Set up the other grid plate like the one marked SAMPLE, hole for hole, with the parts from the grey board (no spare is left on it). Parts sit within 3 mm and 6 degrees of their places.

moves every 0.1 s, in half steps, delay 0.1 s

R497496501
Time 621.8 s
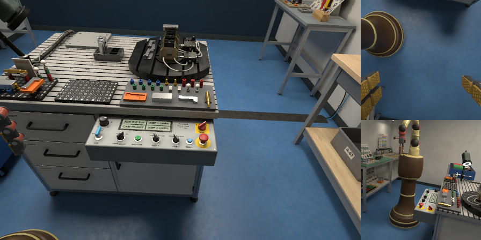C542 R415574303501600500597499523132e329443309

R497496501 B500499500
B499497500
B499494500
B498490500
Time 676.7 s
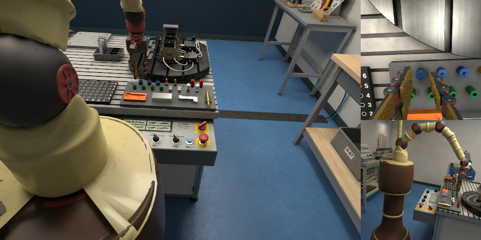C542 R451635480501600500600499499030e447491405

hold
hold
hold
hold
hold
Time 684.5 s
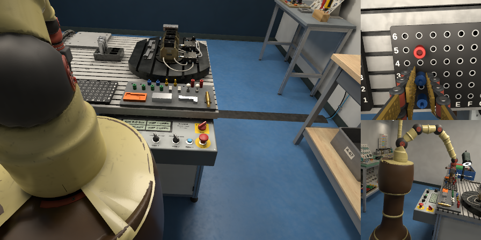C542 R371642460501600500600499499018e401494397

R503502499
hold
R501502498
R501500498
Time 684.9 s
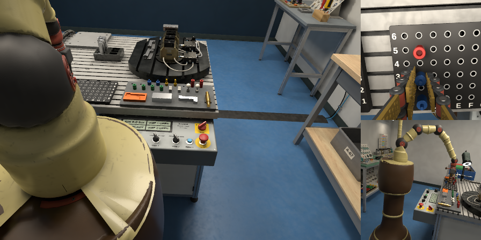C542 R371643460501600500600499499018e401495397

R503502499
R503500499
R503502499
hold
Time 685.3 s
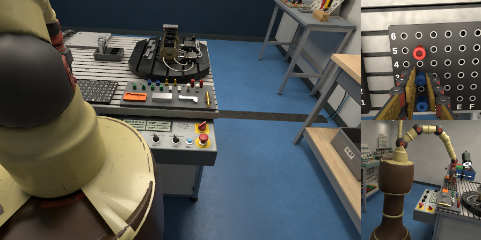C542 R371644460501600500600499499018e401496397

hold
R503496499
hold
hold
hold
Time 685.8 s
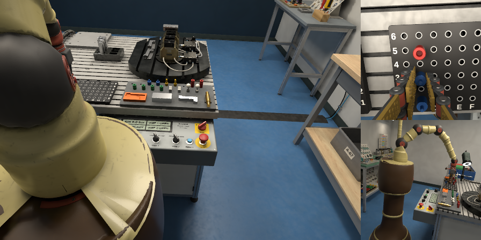C542 R371644460501600500600499499018e401496398

hold
hold
hold
hold
R503496497500500500515
R503496497500500500510
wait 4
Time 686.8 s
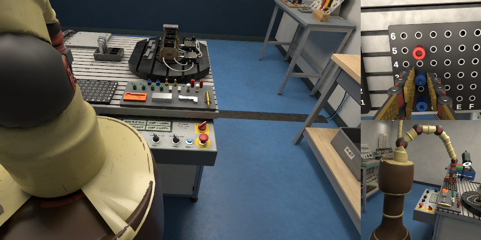C542 R371644460501600500600499499025e401496397

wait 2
R500492500
R500484500
R502470501
R505456498
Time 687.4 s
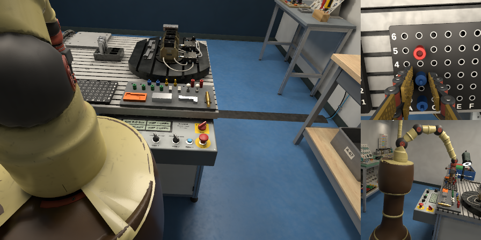C542 R370643460501600500600499499028e401495397

R512446498
R524444499
R555458508
R590478514
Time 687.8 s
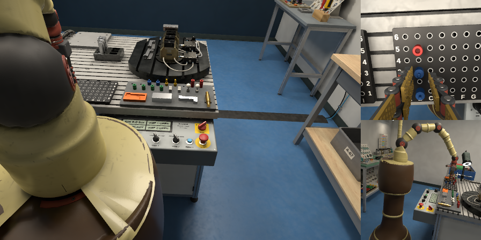C542 R372634460501600500600499499028e403488394

R612494517
R618494519
R617496516
R613496515
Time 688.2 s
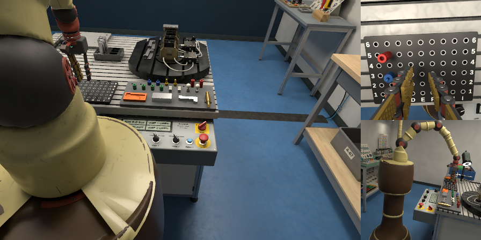C542 R392632464501600499600499499028e414485396

R610498511
R608498512501500498500
R609498515
R611496520
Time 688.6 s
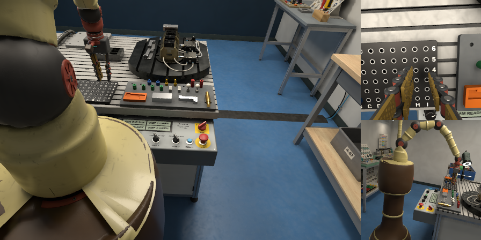C542 R414632467500600500600500499028e427484398

R613496519
R612498517
R611498514
R609496515
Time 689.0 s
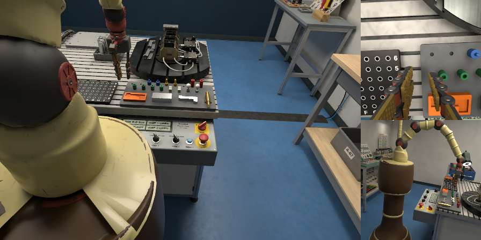C542 R436632471500600500600500499028e439484400

R610494516
R613496515
R613498515
R608498517
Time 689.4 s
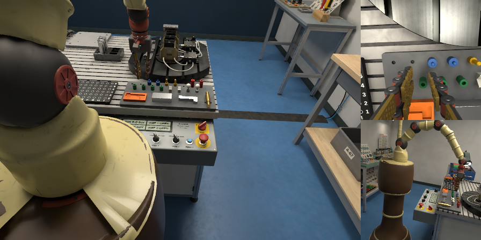C542 R458632475500600500600500499028e451486402

R596496514
R580496510
R562496507
R542502503
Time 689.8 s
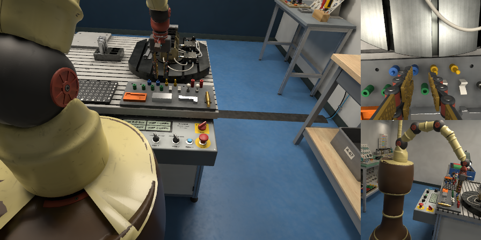C542 R479632479500600500600500499028e462490403

R522506500
R507508499
R500506496
hold
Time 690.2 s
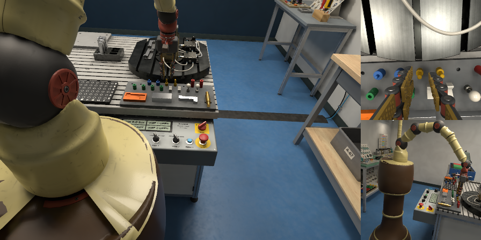C542 R485634479501600500600499499028e465492404

hold
hold
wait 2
R494496498
R493496497
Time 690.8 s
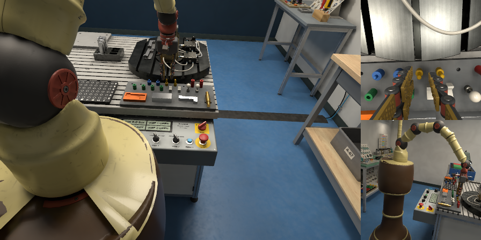C542 R485634479501600500600499499028e465493404

hold
hold
hold
R500500496
R498504495
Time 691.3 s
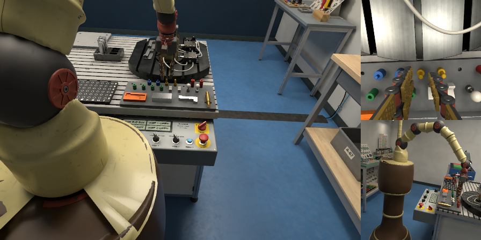C542 R484634479501600500600499499028e465492404

R496512494
R495518496
R497526497
R498528499
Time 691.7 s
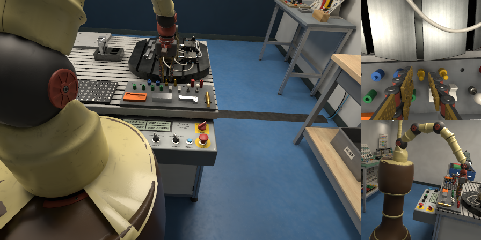C542 R484637478501600500600499499028e465494405

R499528497
R499522497
R499512497
R498506499
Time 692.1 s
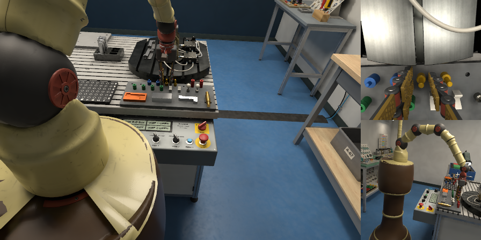C542 R484643479501600500600499499028e465498407

hold
hold
R499496497
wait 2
R497496497500500500472
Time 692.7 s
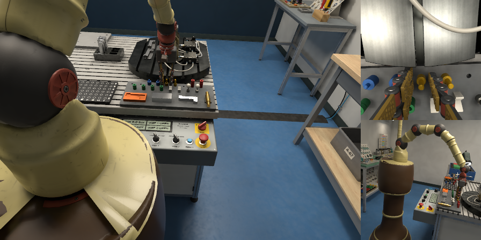C542 R484644479501600500600499499028e465499407

hold
hold
R499496497
hold
hold
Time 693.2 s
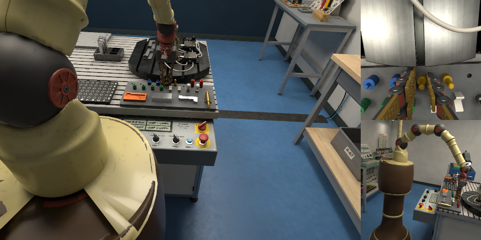C542 R484644479501600500600499499016e465499407

hold
hold
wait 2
R499490497
R499482497502500501500
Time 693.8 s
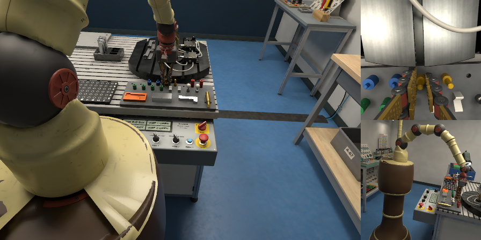C542 R484644479501600500600499499014e465499407

R497468497
R497456497
R493440497
R485436494
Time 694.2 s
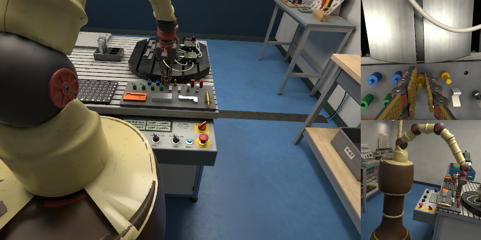C542 R484640479501600501600499499014e465495405

R460452487
R432474482
R405492478
R394494479
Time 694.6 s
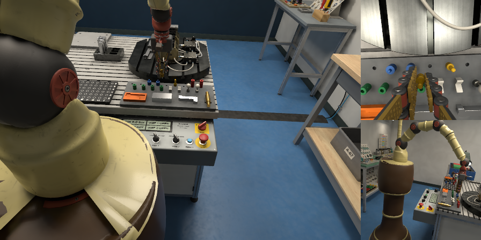C542 R476631477501600501600499499013e460488402

R391496476
R392494472
R393494470
R392496472
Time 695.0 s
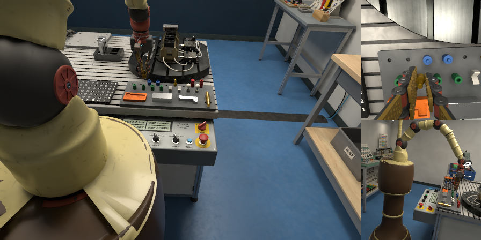C542 R455630472502600500600498499013e449484400

R392498472
R393496477
R392496479
R394498479
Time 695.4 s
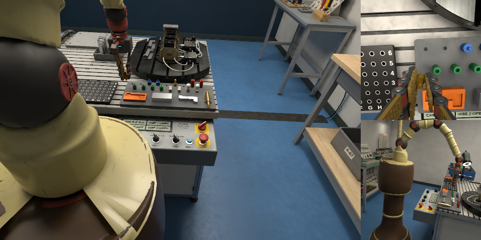C542 R434630467502600501600498499013e437481397

R394498479
R394496478
R394496478
R394498478
